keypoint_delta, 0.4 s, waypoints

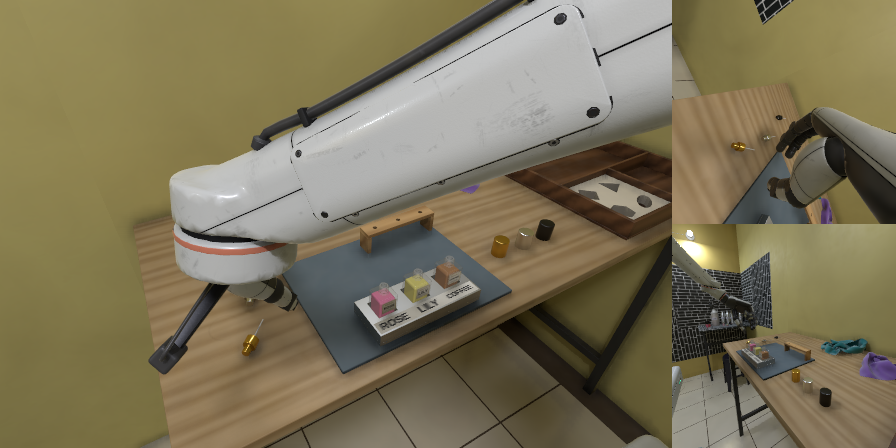R -104 393 403, 31 88 35, -72 -2 70, 48, tips 21 32 177, 34 101 178, 9 101 178, -14 57 94, -30 56 84. Camera 513, -2 58 82, 100 3 0

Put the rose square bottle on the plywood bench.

R665472569427526412451528442t500497500i500503500m500502500r500500500l499501499
